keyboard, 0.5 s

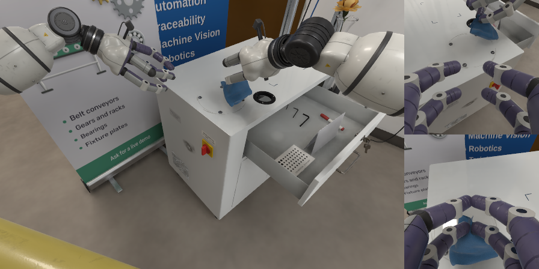R 122 405 745, -39 59 71, 88 0 48, 0, tips 29 -10 235, 29 10 236, -29 11 236, -29 -15 236. L -142 421 727, 81 58 12, 15 0 -99, 40, tips 29 33 235, 29 -33 234, -29 -33 234, -29 33 235. Camera 1402, 0 71 70, 100 0 0

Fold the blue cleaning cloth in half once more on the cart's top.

R> a25 r80 s4 i8 j5
